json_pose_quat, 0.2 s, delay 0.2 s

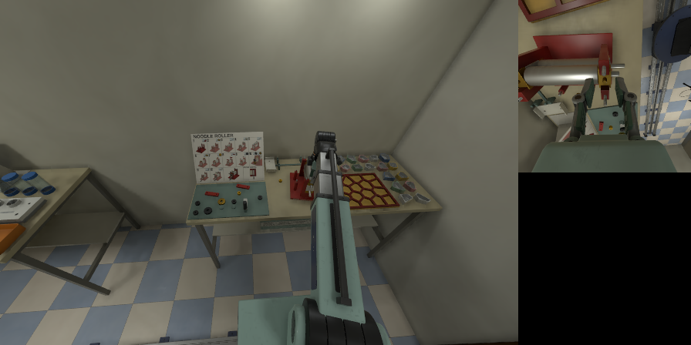R 636 -148 160, 0 0 -100, -98 17 0, 36. Base. Camera 37 165 791, 72 -5 -69, -6 -100 0
{"arm": {"position": [0.636, -0.148, 0.160], "rotation": [0.000, -0.643, 0.766, 0.000], "gripper": 0.036}, "base": [0.000, 0.000, 0.000]}

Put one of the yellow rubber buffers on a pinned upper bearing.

{"arm": {"position": [0.654, -0.121, 0.192], "rotation": [0.001, -0.619, 0.785, -0.001]}}
